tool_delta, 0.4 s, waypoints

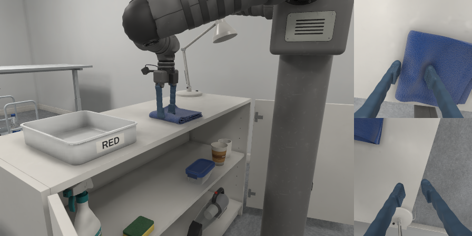R -137 -41 1200, 0 100 0, -98 0 20, 34. L -40 224 912, 0 100 0, 58 0 81, 50. Camera 1035, 0 26 97, 100 0 0

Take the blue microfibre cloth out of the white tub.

R500500500 L496544450500500500496
